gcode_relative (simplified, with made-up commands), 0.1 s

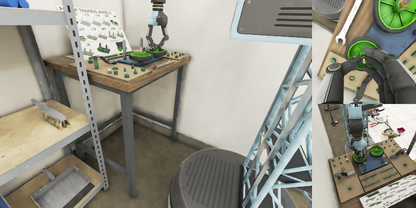R 594 -250 885, 0 0 -100, 89 45 0, 13, tips 0 -19 175, 30 6 176, 0 17 179, -30 7 176. Base. Camera 146 586 1012, 40 -78 -49, -88 -48 3

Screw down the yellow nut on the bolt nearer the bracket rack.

G91 G1 X0.0 Y0.0 Z0.0 A0.1 B0.0 C-10.6 S0.0
